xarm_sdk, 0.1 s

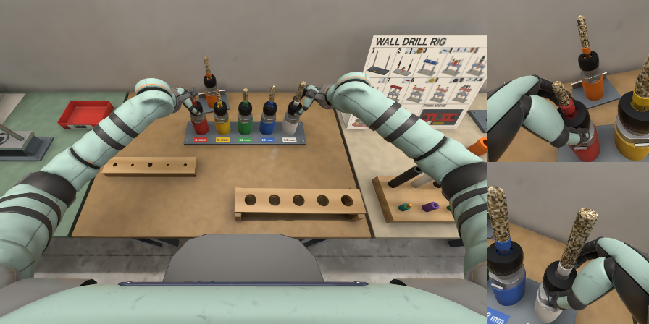R 574 -175 923, 4 46 -89, 99 -12 -1, 38, tips 11 13 104, 20 63 105, 6 63 105. L 575 158 923, 18 -42 -89, -92 -40 0, 37, tips 14 -13 104, 20 -62 105, 5 -63 105. Base. Head 0 56. Camera 105 -1 1396, 49 0 -87, 0 -100 0
right.set_servo_cartesian([573.7, -174.6, 923.1, -179.2, -27.4, 82.9])
right.set_gripper_position(398)
right.move_thumb(11.3, 12.8, 104.0)
right.move_index(20.3, 63.5, 105.1)
right.move_middle(5.5, 62.7, 104.9)
left.set_servo_cartesian([575.1, 157.6, 922.8, 179.8, -27.2, -66.5])
left.set_gripper_position(393)
left.move_thumb(14.0, -12.7, 104.3)
left.move_index(20.4, -61.8, 105.2)
left.move_middle(5.1, -63.4, 104.9)
base.move(0.0, 0.0, 0.0)
head.move(0.0, 56.1)

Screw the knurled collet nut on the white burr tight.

right.set_servo_cartesian([573.9, -172.7, 922.6, -179.7, -27.6, 58.4])
right.set_gripper_position(240)
right.move_thumb(14.0, 24.8, 102.4)
right.move_index(19.4, 56.6, 104.1)
right.move_middle(5.5, 55.1, 102.9)
left.set_servo_cartesian([575.4, 158.6, 922.9, 179.1, -27.6, -92.1])
left.set_gripper_position(234)
left.move_thumb(13.1, -25.5, 102.3)
left.move_index(19.2, -52.9, 103.5)
left.move_middle(5.0, -54.5, 103.1)
base.move(-0.1, 0.1, 0.0)
